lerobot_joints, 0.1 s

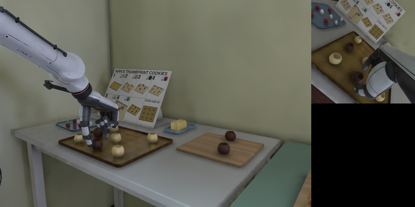R joints -12 -16 133 -18 30 8, 510 101 47, 1 0 -100, 100 8 1, 35, tips 21 27 177, 21 106 178, 9 61 105, -14 57 94, -31 55 85. Torso joints 320. Base. Camera -85 -568 343, 81 56 -19, 57 -82 -1
{"j1.pos": -12.1, "j2.pos": -15.8, "j3.pos": 133.2, "j4.pos": -17.9, "j5.pos": 29.8, "j6.pos": 7.7, "grip.pos": 26, "thumb_x.pos": 21.0, "thumb_y.pos": 27.2, "thumb_z.pos": 176.8, "index_x.pos": 21.0, "index_y.pos": 105.6, "index_z.pos": 177.9, "middle_x.pos": 8.7, "middle_y.pos": 61.3, "middle_z.pos": 105.1, "ring_x.pos": -14.0, "ring_y.pos": 56.8, "ring_z.pos": 93.9, "little_x.pos": -30.6, "little_y.pos": 55.2, "little_z.pos": 84.5, "t1.pos": 319.9, "forward.pos": 0.0, "left.pos": 0.0, "turn_left.pos": 0.0}

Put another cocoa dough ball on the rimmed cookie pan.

{"j1.pos": -7.1, "j2.pos": -15.7, "j3.pos": 129.6, "j4.pos": -11.4, "j5.pos": 33.4, "j6.pos": -4.1, "grip.pos": 26, "thumb_x.pos": 20.9, "thumb_y.pos": 27.2, "thumb_z.pos": 176.8, "index_x.pos": 20.9, "index_y.pos": 105.0, "index_z.pos": 177.8, "middle_x.pos": 8.6, "middle_y.pos": 61.5, "middle_z.pos": 105.5, "ring_x.pos": -14.0, "ring_y.pos": 56.8, "ring_z.pos": 94.2, "little_x.pos": -30.3, "little_y.pos": 55.1, "little_z.pos": 84.5, "t1.pos": 319.8, "forward.pos": 0.1, "left.pos": 0.1, "turn_left.pos": 0.0}
